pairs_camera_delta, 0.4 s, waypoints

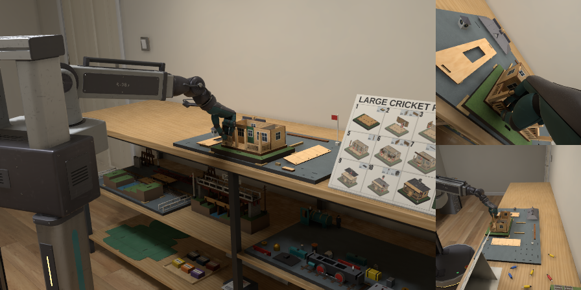R 32 -34 1835, 22 97 8, 76 -22 61, 0, tips 14 39 122, 23 55 121, 6 53 123, -8 29 66, -17 31 58. Base. Camera 550, -5 -96 -27

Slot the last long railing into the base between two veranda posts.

position x=+2 y=+0 z=+2 rotation rx=-0.3 ry=-1.8 rz=-0.1 grip=-1 thumb thumb_x=+0 thumb_y=+7 thumb_z=-3 index index_x=-1 index_y=-2 index_z=-1 middle middle_x=+0 middle_y=-4 middle_z=-2 ring ring_x=+0 ring_y=+0 ring_z=-1 little little_x=+1 little_y=+0 little_z=+1 | base forward=+0 left=+0 turn_left=+0.0
